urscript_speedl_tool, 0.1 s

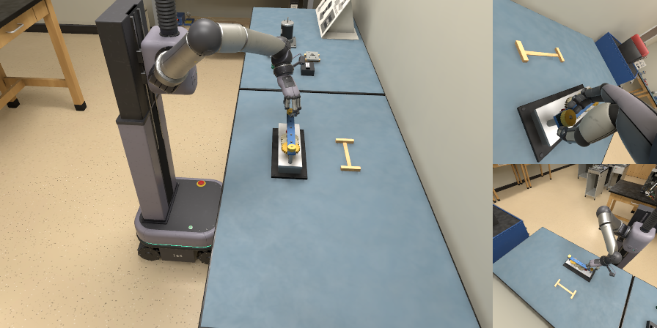R 150 667 1022, 0 100 0, 32 0 -95, 31, tips 11 17 104, 20 61 105, 5 61 105, -9 35 51. Base. Camera 770, 0 66 75, 100 0 0

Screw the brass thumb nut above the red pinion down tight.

speedl(in_tool([-0.005, 0.000, -0.042, 0.00, 0.00, 0.00]), a=5)
rq_move(158)
set_thumb([0.000, 0.000, 0.000])
set_index([0.000, 0.000, 0.000])
set_middle([0.000, 0.000, 0.000])
set_ring([0.000, -0.004, 0.012])
set_base([0.000, 0.000, 0.00])
